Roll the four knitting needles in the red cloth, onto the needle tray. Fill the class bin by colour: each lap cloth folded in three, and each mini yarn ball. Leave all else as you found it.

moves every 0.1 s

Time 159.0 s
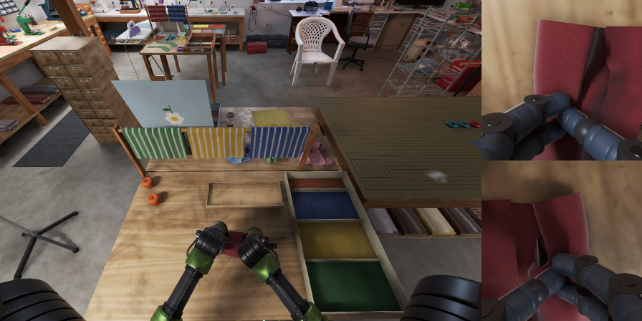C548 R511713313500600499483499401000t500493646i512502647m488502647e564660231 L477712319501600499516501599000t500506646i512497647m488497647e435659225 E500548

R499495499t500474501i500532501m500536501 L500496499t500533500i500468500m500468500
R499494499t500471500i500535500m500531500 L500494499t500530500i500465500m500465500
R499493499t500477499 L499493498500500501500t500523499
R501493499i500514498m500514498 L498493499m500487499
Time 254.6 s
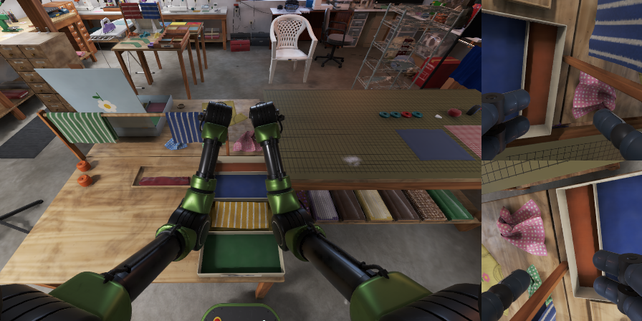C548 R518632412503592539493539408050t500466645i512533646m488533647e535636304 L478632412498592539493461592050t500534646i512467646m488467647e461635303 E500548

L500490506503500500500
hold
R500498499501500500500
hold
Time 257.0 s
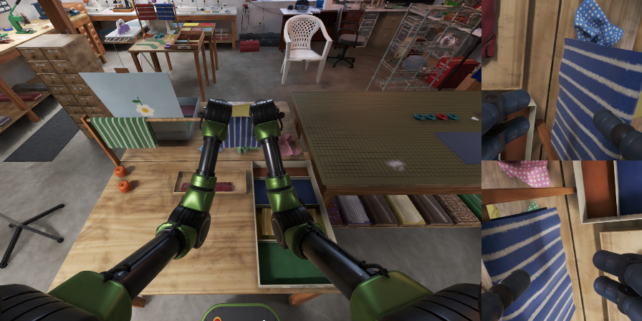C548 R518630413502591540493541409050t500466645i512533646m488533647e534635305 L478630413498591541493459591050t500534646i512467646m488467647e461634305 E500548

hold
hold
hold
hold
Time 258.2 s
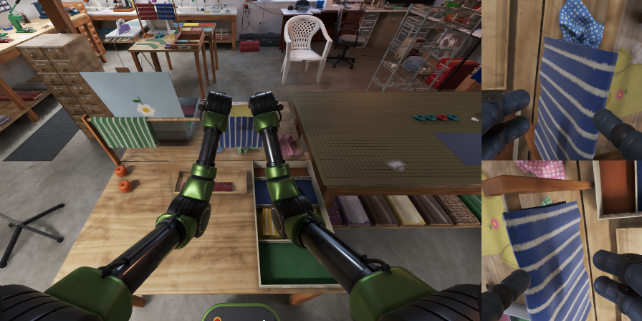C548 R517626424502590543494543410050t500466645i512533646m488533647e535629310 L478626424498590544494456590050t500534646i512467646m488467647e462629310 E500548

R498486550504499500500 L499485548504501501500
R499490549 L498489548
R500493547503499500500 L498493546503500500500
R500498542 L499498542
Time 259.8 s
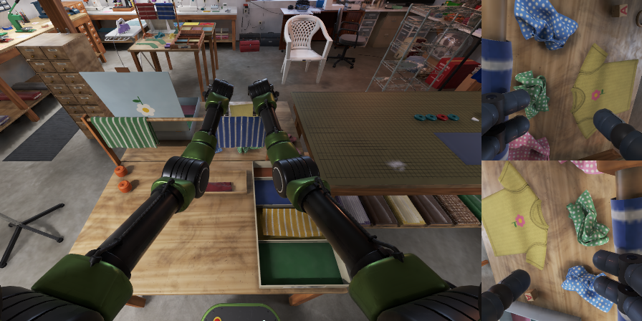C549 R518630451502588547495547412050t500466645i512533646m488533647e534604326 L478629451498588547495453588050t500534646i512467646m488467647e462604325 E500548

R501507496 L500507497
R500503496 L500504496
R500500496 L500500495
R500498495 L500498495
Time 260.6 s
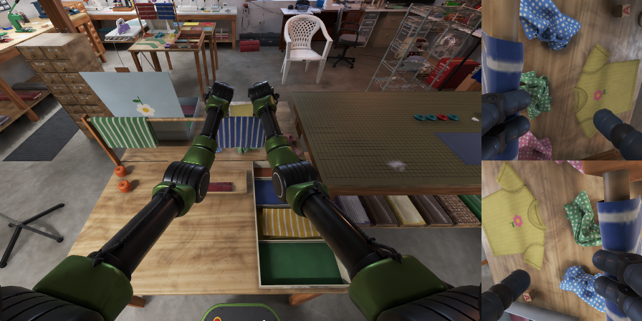C549 R518630449502588547495547412049t500466645i512532647m488533647e535607324 L478630449498588547495453588050t500534646i512467646m488467646e462607324 E500548

R500497491 L499496490
R500497491 L500497490
R500499491 L500498491
R500500490i500502500 L500500491
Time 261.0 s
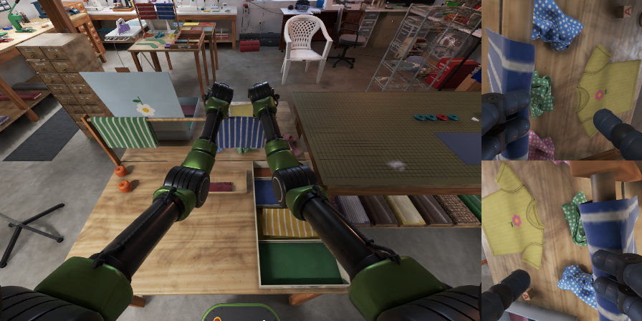C548 R517629447502588547495547412049t500466645i512532647m488533647e535610323 L478629446497588547495453588050t500534646i512467646m488467646e462610322 E500548

R501501490 L500501491
R501503491 L500502491
R501505492 L500504492
R500506493i500503500 L500505493
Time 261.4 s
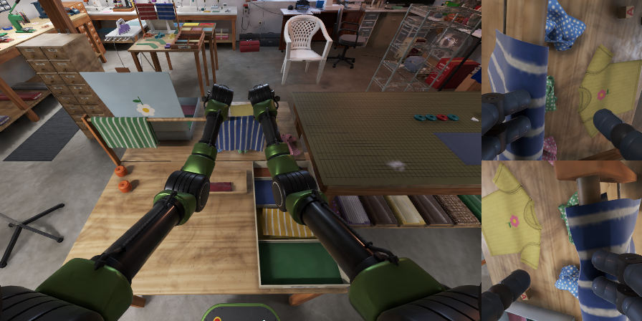C548 R518630444502588547495547412049t500466645i512533647m488531646e535613321 L478630444498588547495453588050t500534646i512467646m488468646e462613321 E500548

R500507494 L500506494
R500507495i500501500m500502501 L500506494m500498501
R500507496i500499500m500502500 L499507495
R500506496m500501500 L499507496
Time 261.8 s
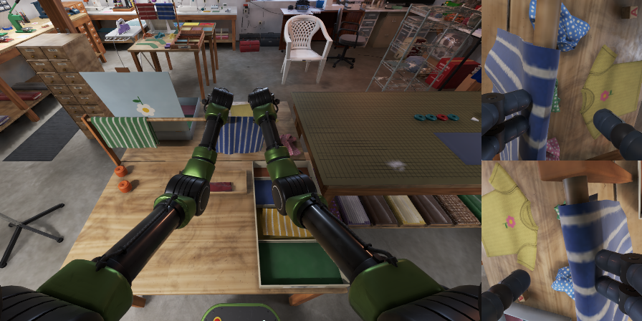C548 R518633443502589546495547412051t500466645i512534647m488534647e535616320 L478633442498588547495453588051t500534646i512467646m488466647e462616319 E500548

R500506497 L500506497m500501500
R501506498i500499500m500499500 L500506498
R501507499 L500507499
R501507500 L500507500
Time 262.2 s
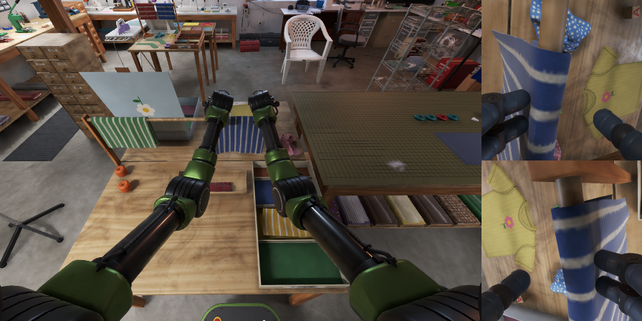C548 R518635443502588547495547412050t500466645i512533647m488534647e535617319 L478635442497588547495453588050t500534646i512467646m488467647e462617319 E500548

R500506502 L500506502
R500505503 L500505503
R500504503 L500504503
R500504503 L500504503
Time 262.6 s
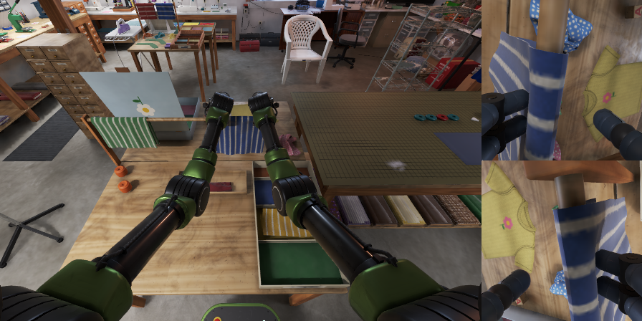C548 R518638444502588547495547412050t500466645i512533647m488534647e535616319 L478638443498588547495453588050t500534646i512467646m488467647e462616319 E500548

R500502504 L500503504
R500502504 L500503505
R500502504 L499502505
R500503503 L499502503
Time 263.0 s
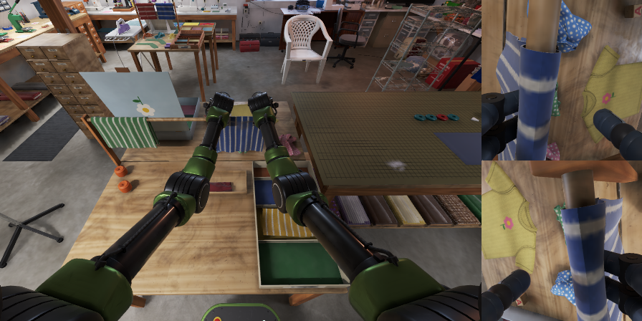C548 R518639446502588547495547412050t500466645i512533647m488534647e535614321 L478639446497588547495453588050t500534646i512467646m488467647e462614320 E500548

R500504500 L499503500
R501504496 L500504496
R501502490 L500502490
R500499486 L500500486
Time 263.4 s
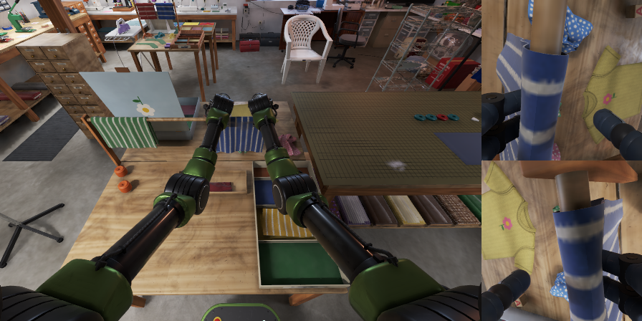C549 R518640445502588547495547412050t500466645i512533647m488534647e535615320 L478640444497588547495453588050t500534646i512467646m488467647e462615319 E500548

R500498488 L500498487
hold
R500499496
hold
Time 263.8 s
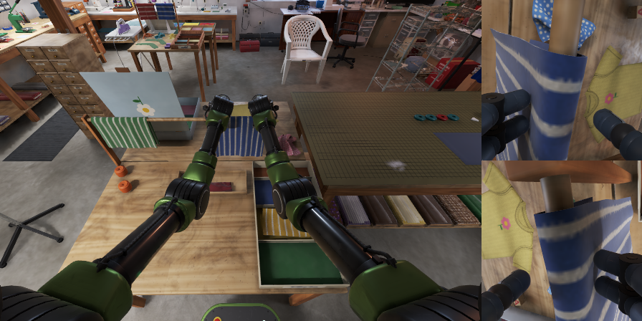C548 R518640443502588547495547412050t500466645i512533647m488534647e535618318 L478640442498588547495453588050t500534646i512467646m488467647e461618318 E500548

hold
hold
hold
hold
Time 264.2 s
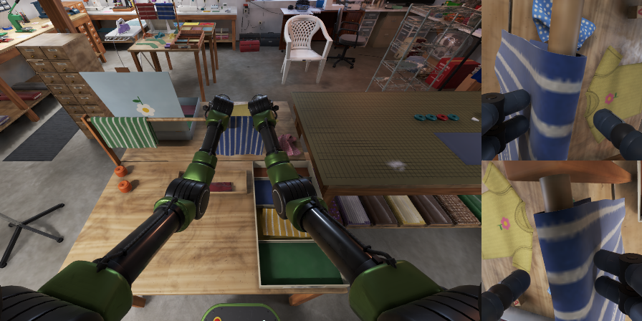C548 R518640443502588547495547412050t500466645i512533647m488534647e535618318 L478640442497588547495453588050t500534646i512467646m488467647e461618318 E500548

hold
hold
hold
hold
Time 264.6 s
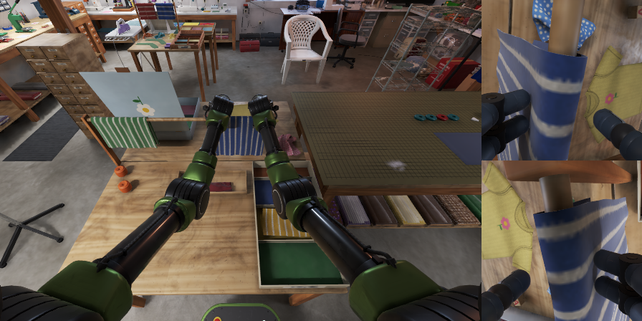C548 R518640443502588547495547412050t500466645i512533647m488534647e535618318 L478640442497588547495453588050t500534646i512467646m488467647e461618318 E500548

hold
R500497494t500504500i500496500m500496500 L500497494t500496500i500504501m500505500
R500495491t500505500i500495500m500495500 L500495491t500495500i500505501m500506500
R499494490t500505500i500495500m500495500 L501494490t500495500i500505500m500506500
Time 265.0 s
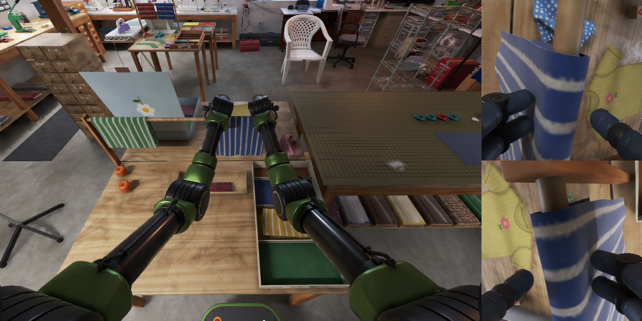C549 R518639441502588547495547412044t500470645i512530647m488530647e535619317 L478639441497588547495453588043t500531646i512470647m488471647e461619317 E500548

R499494491t500505500i500495500m500495500 L501494491t500494500i500506500m500506500
R499496494t500505500i500495500m500495500 Lt500494500i500506500m500506500
Rt500505500i500495500m500495500 L501497497t500494500i500506500m500506500
Rt500505500i500495500m500495500 Lt500494500i500506500m500506500
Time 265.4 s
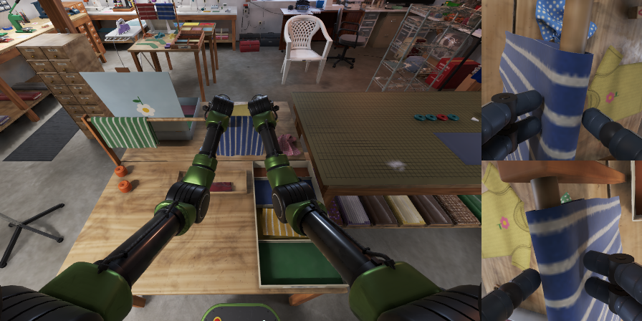C548 R517638440502588547495547412032t500475645i512525647m488525647e535621317 L479638440497588547495453588030t500524646i512477647m488477647e461621316 E500548

Rt500505500i500495500m500495500 Lt500494500i500506500m500506500
Rt500505500i500495500m500495500 Lt500494500i500506500m500506500
Rt500505500i500495500m500495500 Lt500494500i500506500m500506500
Rt500505500i500495500m500495500 Lt500494500i500506500m500507500
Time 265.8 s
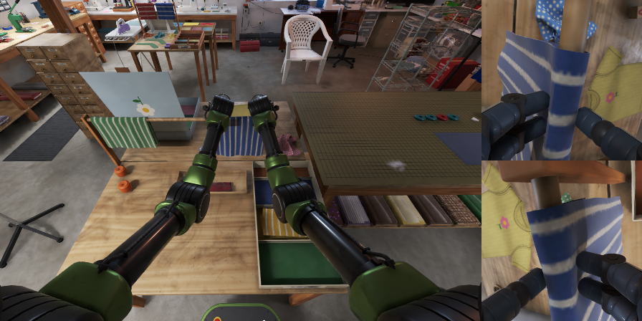C548 R517638440502588547495547412021t500481645i512519647m488519647e535621317 L479638439497588547495453588019t500518646i512483647m488482648e462621316 E500548

Rt500505500i500495500m500495500 Lt500494500i500506500m500508499
Rt500505500i500495500m500495500 Lt500498499i500507499m500509498
Rt500506500i500494500m500494500 Li500508499m500504498
Rt500501499i500494499m500493499 Lt500495498i500505498m500506498
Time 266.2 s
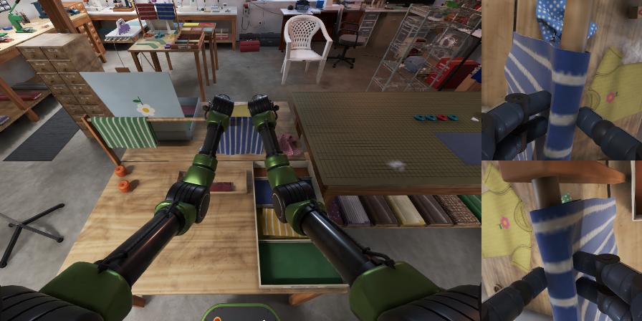C548 R517638440502588547495547412018t500482647i512516648m488517648e535621317 L479638439497588547495453588018t500519647i512485648m488483648e462621316 E500548

Ri500493499m500492499 Lt500491497i500506497m500508497
R500499499i500492499m500497499 L500498499t500488496i500508496m500510496
R500497498i500495499 L500497498m500510497
R500496498t500506498i500495498m500494498 L500495497
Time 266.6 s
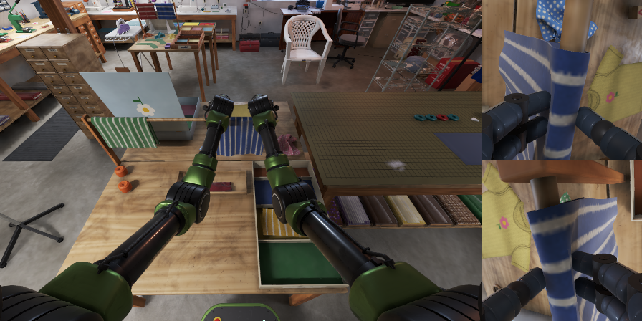C548 R517638439502589546495546412018t500480646i512515648m488516648e535621316 L479638439497588547495453588018t500518646i512484647m488483648e462621316 E500548

R500494497t500509497i500493496m500492497 L500494496
R500493497t500509497 L500493495
R500492496i500492497m500491497 L500492495
R500492495 L500492495
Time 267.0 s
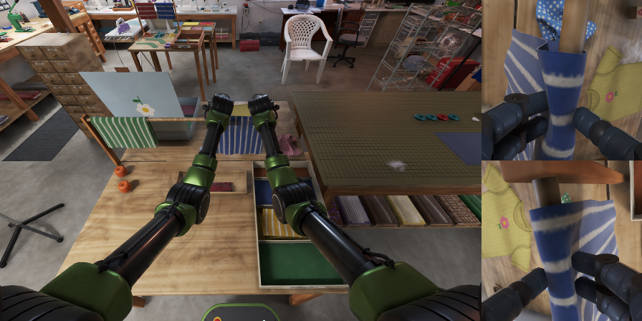C549 R517637439502589546495547412016t500483645i512515648m488516648e535621316 L479636438498588547495453588015t500516646i512485647m488483648e462621315 E500548

R500492495 L500494496
R500496497 L500497497i500507498
R500498499 L500499499500500500500
R500499499t500502500i500497499 L500500499
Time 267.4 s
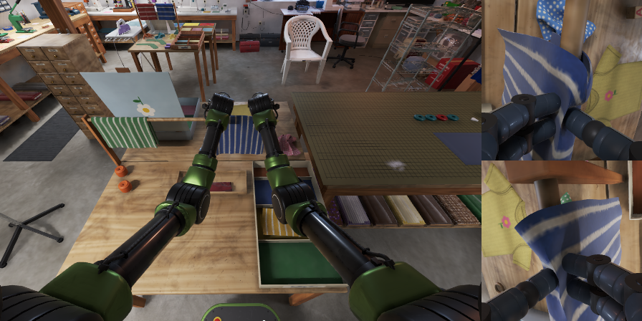C548 R517635439502588547495547412004t500489643i512509646m488511646e535621317 L479635438498588547495453588003t500510643i512491645m488489646e462621316 E500548

R500498499 L500499498
R500498498m500496499 L500498498
R500498498t500502500m500496499
R500498498m500496499 L499498498
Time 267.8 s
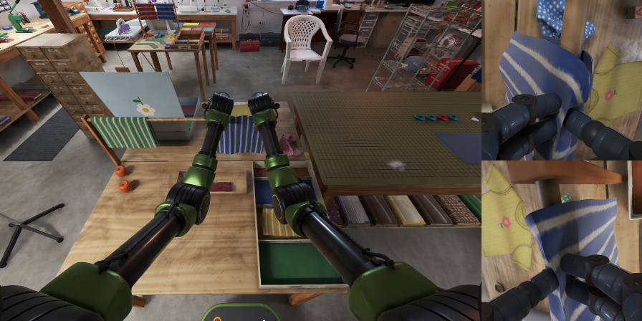C548 R517635438502588547495547412001t500490644i512507645m488509646e535621316 L479634438498588547495453588001t500509643i512491645m488490646e462621316 E500548

R500498498i500498500 L499497498
R500497498t500502499m500496499 L499497497i500502500
R500497498i500497499 L500497497
R500497498 L500497497
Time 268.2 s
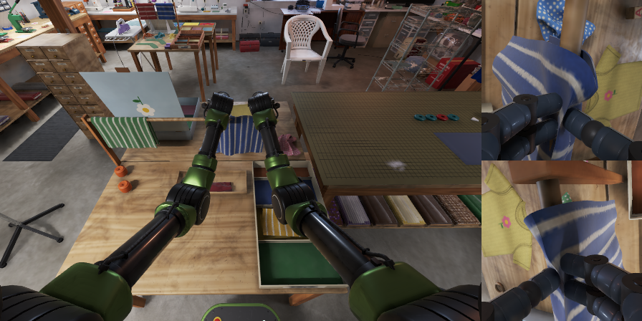C548 R517634438502588547495547412000t500490644i512507646m488507646e535621316 L479634437498588547495453588000t500509643i512492645m488492646e462622315 E500548

R500497497 L501497497t500498500m500502499
R500497497 L500497497
R500497497 L500497497i500502499
Lt500497499
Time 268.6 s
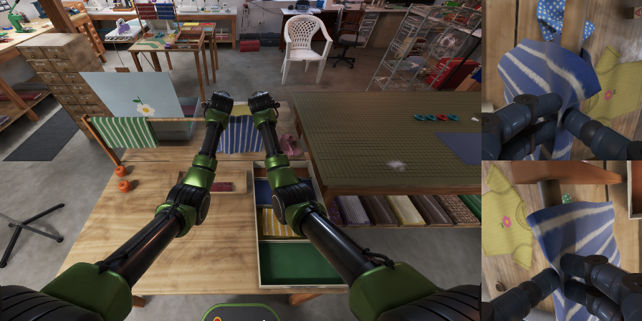C548 R517633437502588547495547412000t500490643i512507645m488507646e535622316 L479633437498588547495453588000t500508644i512492646m488492645e462622315 E500548

R500498498 Lm500502499
hold
hold
hold
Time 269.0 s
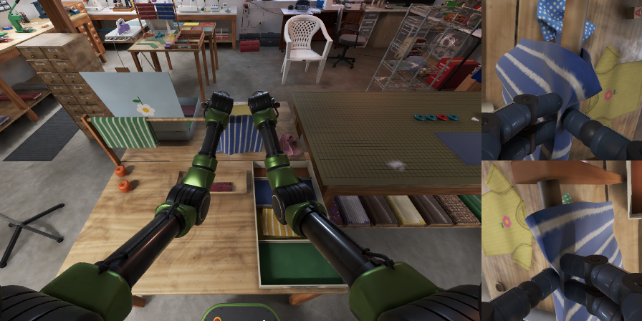C548 R517633437502588547495547412000t500490643i512507645m488507646e535622316 L479633437498588547495453588000t500508644i512492646m488492645e462622315 E500548

hold
hold
hold
R500496497 L500496497
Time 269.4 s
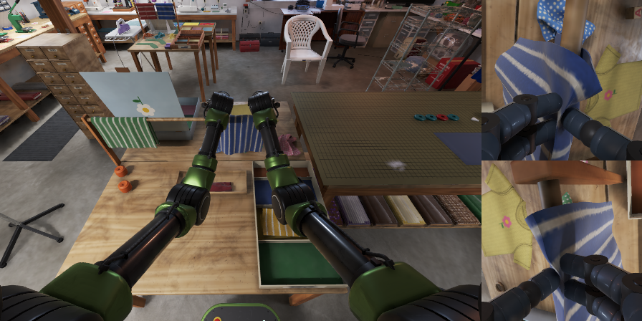C548 R517633437502588547495547412000t500490643i512507645m488507646e535622316 L479633437498588547495453588000t500508644i512492646m488492645e462622315 E500548

R500493495 L500492495
R500488492499500500500 L500487492499500500500
R500484490 L500484490498500500500
R501481489498500500500 L500482489
